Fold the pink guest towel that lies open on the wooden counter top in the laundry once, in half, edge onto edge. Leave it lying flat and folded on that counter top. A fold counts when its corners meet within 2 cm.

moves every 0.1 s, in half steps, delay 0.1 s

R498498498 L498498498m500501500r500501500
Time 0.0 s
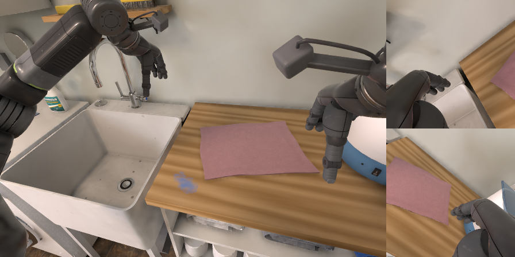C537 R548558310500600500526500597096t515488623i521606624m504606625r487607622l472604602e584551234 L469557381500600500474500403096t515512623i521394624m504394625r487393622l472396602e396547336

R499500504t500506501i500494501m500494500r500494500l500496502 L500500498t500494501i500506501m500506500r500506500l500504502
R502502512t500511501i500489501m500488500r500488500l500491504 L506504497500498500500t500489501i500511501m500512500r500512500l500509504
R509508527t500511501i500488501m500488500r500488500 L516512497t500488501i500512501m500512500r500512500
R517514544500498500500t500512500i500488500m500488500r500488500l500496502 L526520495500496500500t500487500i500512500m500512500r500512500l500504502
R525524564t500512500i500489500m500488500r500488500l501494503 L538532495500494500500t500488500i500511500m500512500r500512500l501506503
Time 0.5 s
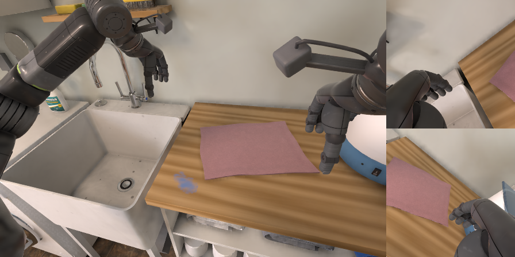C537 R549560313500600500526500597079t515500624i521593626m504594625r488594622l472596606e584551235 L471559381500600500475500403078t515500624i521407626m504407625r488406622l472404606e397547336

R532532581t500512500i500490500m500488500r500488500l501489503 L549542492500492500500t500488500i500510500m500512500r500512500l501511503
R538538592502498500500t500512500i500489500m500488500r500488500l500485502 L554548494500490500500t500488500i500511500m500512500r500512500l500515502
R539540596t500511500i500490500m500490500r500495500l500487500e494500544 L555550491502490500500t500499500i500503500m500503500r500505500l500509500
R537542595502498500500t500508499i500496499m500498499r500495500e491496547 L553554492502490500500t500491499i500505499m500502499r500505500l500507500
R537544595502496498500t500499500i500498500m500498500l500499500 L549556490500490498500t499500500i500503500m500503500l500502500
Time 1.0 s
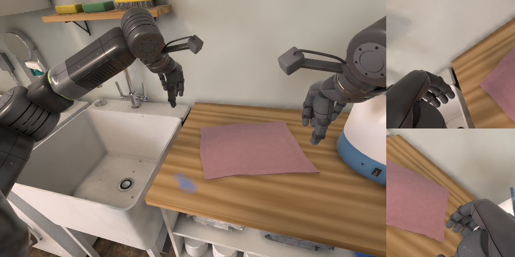C537 R558568334500600499524501597043t515518624i521575626m504576625r488578622l473578609e583552244 L484570380500600500482500402050t515486624i521421626m504421625r488422622l473419609e407551337

R536548593t500501500i500499500m500498500r500497500l500499500 L546560493500490498500t500497500i500505500m500505500r500503500l500504500
R536552593t501509499i500494500m500496500 L544560494500490500500t500498500i500501500m500501500l500502500
R536556589502498500500t500502500i500499500m500499500 L542562494500490500500t501483497i500508499m500503499e540524498
R535558587t500507499i500496499m500498500 L537564493500490500500t500498500i500501500m500501500e536522497
R534564583502498500500t499496501i500502500m500501500 L533568494502490500500t500496500i500503500m500503500
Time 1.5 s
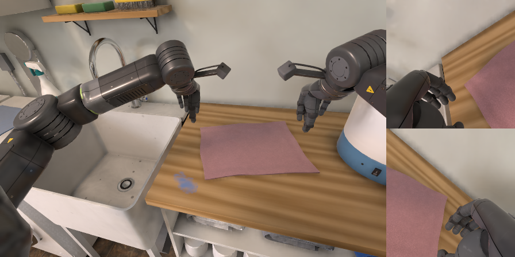C537 R568581357500600499521501598035t515523624i521572625m504573625r488575622l473577609e580553258 L496586379500600500491500400031t515474623i521429625m504426625r488425622l473424609e417557338

R532568581502498500500 L529570494502490500500t500507501i500497500m500500501
R528574572502498500500m500501500 L524570495500492500500i500498500
R524574562502498500500t500498500 L518566497500492500500
R517572548 L511560496500492500500
R510566533502498498500 L507550497502492498500
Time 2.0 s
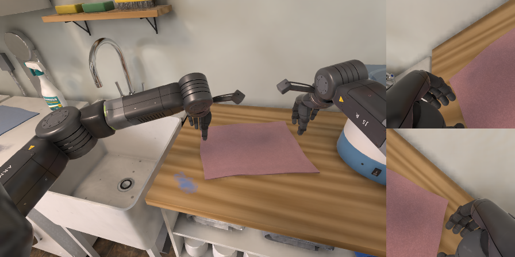C537 R575599375500600499520501598039t515520625i521574625m504574625r488575622l473577609e575560273 L502603378499600500498500400038t515480624i521427625m504426626r488425622l473424609e424565338

R506556519 L504540497
R502546510502498500500 L502534498500496500500
R501532504 L500524498
R498520502 L498516498500498500500
R500510498
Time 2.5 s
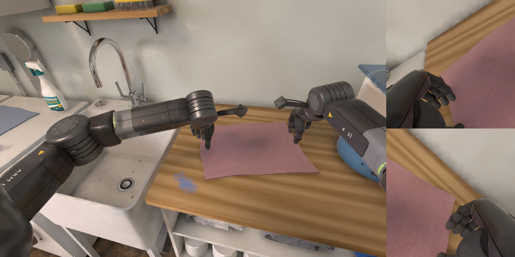C537 R577612379500600500518500598039t515520625i521574625m504574625r488575622l473577609e574566277 L504612378500600500502500400038t515480624i521427625m504426626r488425622l473424609e426571338

R498502498 L496500499
hold
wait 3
R495494497 L497496496
hold
R495494497 L495494497
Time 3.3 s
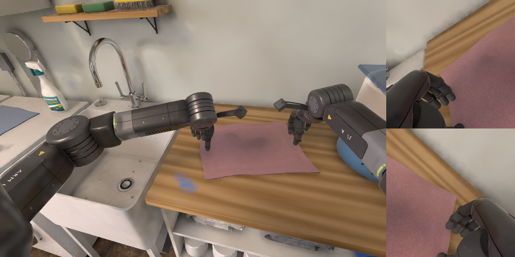C537 R577613379500600500518500598039t515520625i521574625m504574625r488575622l473577609e574567277 L503613378500600500502500400038t515480624i521427625m504426626r488425622l473424609e425571338

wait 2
L498498498
R498498498 L498500498
R498508500 L498510500
R497520505 L496522501500498500500
R497528505 L496530503
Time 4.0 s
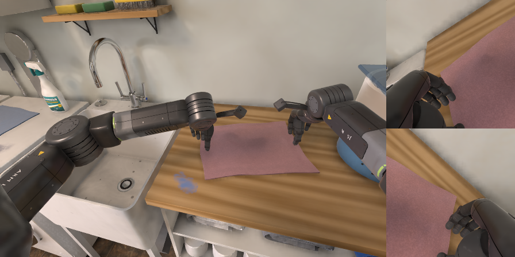C537 R576613379500600500518500598039t515520625i521574625m504574625r488575622l473577609e574567277 L503613378500600500502500400038t515480624i521427625m504426626r488425622l473424609e425572338

R496528503 L496530503
R498522500 L498524500
R498516498502498500500 L498518498
R498512498 L497512496
R498510498 L498510498
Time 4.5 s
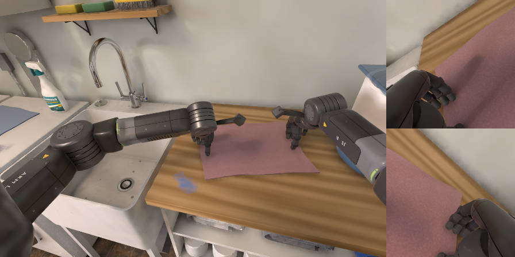C537 R576619381500600500518500598039t515519625i521573625m504574625r488575622l473577609e574570278 L503619378500600500503500400038t515480624i521427625m504426625r488425622l473424609e425575338

hold
L498508498
Lt499501501
R498508498t500503500i500498500m500498500r500497500l500496500 L498506498t500499500i500502500m500503500r500503500l500503500
R498506498t500505500i500496500m500496500r500495500l500494500 Lt500496500i500504500m500505500r500505500l500505500
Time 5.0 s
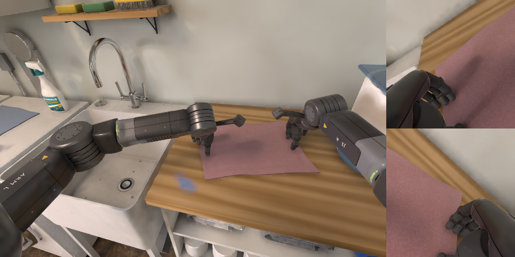C537 R576619381500600501518499598039t515519624i521573625m504574625r488575622l473577609e574570278 L503619378500600501503501400038t515479624i521426625m504426625r488425622l473424609e425576338

Ri500495500r500495500l500494500 L498506498r500505500l500505500
Rt500505500i500495500m500496500r500495500l500495500 Li500504500m500505500r500505500l500505500
R498504498t500506500i500495500m500496501r500496500 L498504498t500496500i500504500m500505500r500504500l500504500
Rm500496501 Lt500496500i500504500
Rt501503500i500499500m500501500r500497500l500498500 Lt500495500i500503500
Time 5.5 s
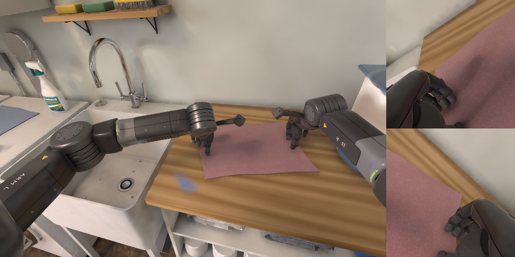C537 R576619381500600501518499598029t515523625i521567625m504568625r488567622l472568609e574570278 L503619378500600500503500400030t515477624i521432625m504433625r488433622l472431609e425576338

Rt501515496i500492498m500497498r500495500l500495500 Lt500495499r500503500l500502500
Rt502525493i500487497m500494498r500495500 Lt501482496i500508498m500505499r500505500l500505500
Rt502522493i500488497 Lt502473491i500514496m500508498r500505500
Rt502515494i500491497m500495499r500497500l500498500 Lt502475491i499514496m500508498l500504500
Rt502519491i499487495m500494498r500497500l500497500 Lt502481491i499513496m500507498r500504500l500504500
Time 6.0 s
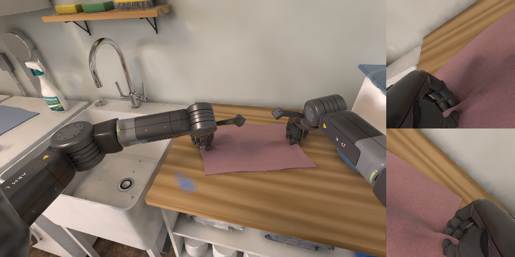C537 R576620381500600501518499598004t516541621i521558624m504561623r488561622l472563609e574570278 L503620378500600500503500400003t516458620i521441623m504440624r488439622l472437609e425576338

R497502496t502520490m500494498 L497502496t502481491i499513496m500507498
R497504496t503521490i499486495m500494499r500498500l500497500 Lt503480490i500514495m500507498r500504500l500503500
Rt503521490i499485495r500498500 L498504498t503479490i500515495m500508498r500503500l500503500
Rt503522489i499484494m501494498r500497500l500497500 L498506498t503478489m501508497r500503500l500503500
R500506498i499483494m501493498r500497500 Li499516494m501508497l500503500
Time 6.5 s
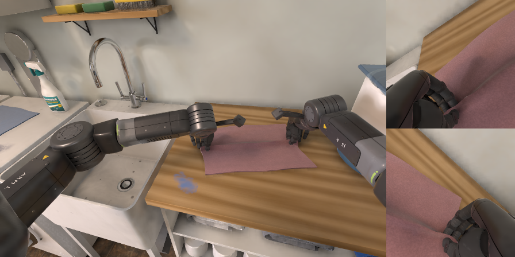C537 R576620381500600501517499598001t516543621i520558624m504558623r488558622l472559609e574570278 L503620378500600501503501400001t517458621i521442624m504442624r488444622l472441609e425576338

Rt503523489l500498500 Lt502476489i499516494m501509497r500502500
Ri500483494m500493498r500498500
R499508496t504524488i501482493m500492497l500498500 Lt503476488i499517494m500509497r500502500l501502500
Rt504525488r500498500 Lt503475487i499518493m500510496r500502500
Rt503525487i499481493m500492497l501498500 Lr500502500l500502500
Li500519492m501510496
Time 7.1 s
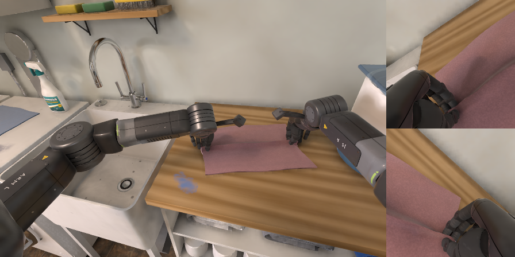C537 R577619381500600501518499598000t517542622i523557625m504556624r488554622l472556609e574570278 L503620378500600501503501400000t516458622i520442625m504443625r488447622l473445609e425576338

Rt502526487i498481492m501492497r500499500l500498500 Lt503474487r500501500
Ri500480492m501492497r500498500
Rt504527486 Lm500510496l500501500
Lr500501500
R502508498i503480492l500499500 Lm500511495
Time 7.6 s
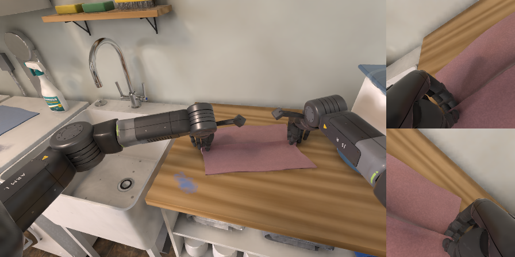C537 R576619381500600502517499598000t515542622i517557625m504555624r488551622l472553609e574570278 L503620378500600501503501400000t516458622i519442625m504443625r488449622l472447609e425576338

R501502496 L496502499
R499494496496502499500t504528486 L494496499498500500500
R497480494m501492496r500499500 L494484499496502501500t504473486
R496462491i501479491m501491496 L494468499496504501500i501520492
R492440481496500501500t504528485l501499500 L491450498496506501500m502511496
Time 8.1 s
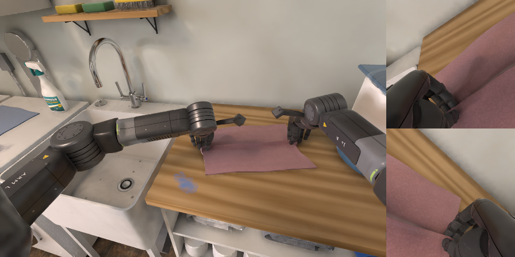C537 R576618381500600500518500598000t516542622i519557626m504555625r488551622l472552609e574570278 L503619378500600500503500400000t516458622i519442625m503444625r488450622l472447609e425575338

R488426472496502501500 L490436492496506499500l500501500
R483420454494502501500t502528485r500499500 L487426484494508499500r500501500
R478420439492502502500 L483420475494510499500t500473486i493519492m501508496l501501500
R472426420492502502500i497478491 L476420460494510501500r500501500e478458500
R468434406492504502500 L470428443492512502500r500501500l500501500e474460501
